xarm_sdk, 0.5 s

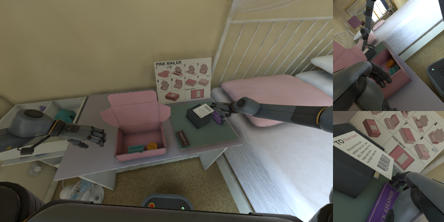R 623 -310 786, 1 0 -100, 92 39 1, 96, tips 17 -19 119, 30 115 117, 6 118 117, -19 121 112. L 338 352 879, 2 -10 -99, -21 97 -10, 57, tips 17 -10 124, 27 -83 125, 6 -84 125, -16 -83 121. Base. Head 3 48. Camera 129 4 1364, 67 3 -74, 5 -100 0
right.set_servo_cartesian([623.1, -309.7, 786.3, 179.2, 0.2, 113.2])
right.set_gripper_position(850)
right.move_thumb(16.7, -19.3, 119.1)
right.move_index(30.1, 114.7, 117.2)
right.move_middle(5.6, 117.7, 117.0)
right.move_ring(-19.4, 120.6, 112.3)
left.set_servo_cartesian([338.3, 351.7, 879.2, -174.0, -0.1, -167.6])
left.set_gripper_position(509)
left.move_thumb(16.9, -9.5, 123.8)
left.move_index(26.9, -83.3, 124.7)
left.move_middle(5.6, -83.7, 124.8)
left.move_ring(-15.9, -83.3, 120.6)
base.move(0.0, 0.0, 0.0)
head.move(3.0, 48.1)

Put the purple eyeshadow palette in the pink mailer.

right.set_servo_cartesian([625.3, -306.9, 781.9, 179.7, 0.0, 112.7])
right.move_thumb(16.7, -30.7, 112.2)
right.move_index(31.2, 122.8, 112.9)
right.move_middle(5.6, 123.9, 114.3)
right.move_ring(-19.3, 123.0, 109.9)
left.set_servo_cartesian([338.5, 351.6, 879.2, -174.0, -0.1, -167.6])
left.set_gripper_position(511)
left.move_thumb(16.8, -9.7, 123.8)
left.move_index(27.0, -83.3, 124.7)
left.move_middle(5.6, -83.8, 124.8)
left.move_ring(-15.5, -83.5, 120.6)
head.move(3.2, 48.0)
